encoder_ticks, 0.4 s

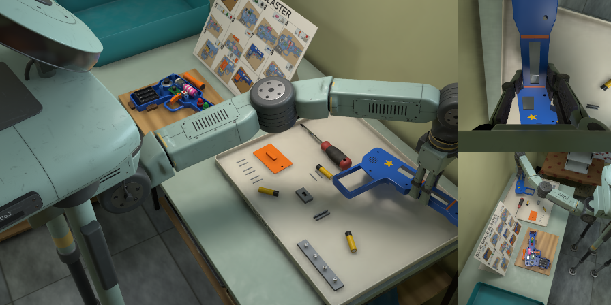R joints 10 101 90 46 82 98 30, 794 -371 70, 0 0 -100, -100 -6 0, 41. Torso joints 556. Base. Camera -41 -734 1004, 43 56 -71, 78 -62 -3
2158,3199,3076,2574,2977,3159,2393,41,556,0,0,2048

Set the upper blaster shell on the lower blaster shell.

2065,3243,3027,2691,2938,3173,2349,29,556,0,0,2048
